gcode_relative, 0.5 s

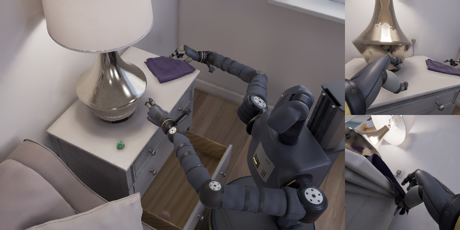R 250 -777 744, 93 -12 -35, 35 -4 94, 27, tips 15 17 125, 15 76 125, 6 44 75, -10 41 66, -22 39 59. L 428 -404 809, -25 -76 -60, -69 58 -44, 58, tips 11 -22 124, 22 -104 125, 4 -87 125, -10 -43 56, -22 -42 51. Camera 692 661 2007, -19 -63 -75, -96 28 1

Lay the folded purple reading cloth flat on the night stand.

T1 G91 G1 X11.6 Y-17.6 Z7.6 A0.0 B0.0 C0.0 S27.4
T2 G91 G1 X0.0 Y0.0 Z0.0 A0.0 B0.0 C0.0 S58.1
